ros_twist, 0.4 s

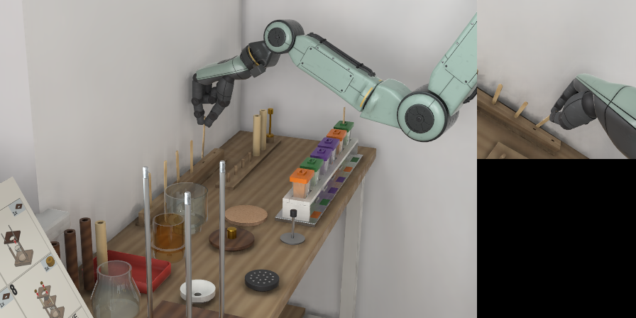R 575 476 135, 15 17 -97, 61 76 22, 0, tips 19 49 148, 22 64 150, 8 54 76, -14 52 68. Base. Camera -1054 955 681, 88 -30 -35, -32 -95 1

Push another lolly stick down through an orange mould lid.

twist: {linear: {x: -0.015, y: -0.024, z: 0.081}, angular: {x: 0.00, y: 0.00, z: 0.00}}
gripper: {position: 0.000}
thumb: {thumb_x: 0.000, thumb_y: 0.000, thumb_z: 0.000}
index: {index_x: 0.000, index_y: 0.000, index_z: 0.000}
middle: {middle_x: 0.000, middle_y: 0.000, middle_z: 0.000}
ring: {ring_x: 0.000, ring_y: 0.000, ring_z: 0.000}
cmd_vel: {linear: {x: 0.000, y: 0.000}, angular: {z: 0.000}}
